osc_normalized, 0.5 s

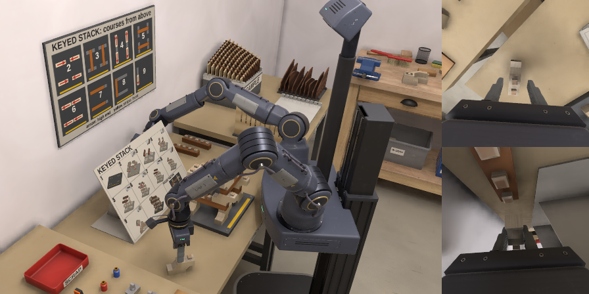R 704 -231 69, 40 67 -63, -86 51 0, 29. L 463 286 83, 0 0 -100, 31 -95 0, 52. Base. Camera 370 1317 1105, -2 -86 -52, -100 -2 6

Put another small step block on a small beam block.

[-0.282, -0.460, 0.336, 0.003, -0.003, 0.002, 1.00, 0.000, 0.000, 0.000, 0.000, 0.000, 0.000, 0.05, 0.000, 0.000, 0.000]
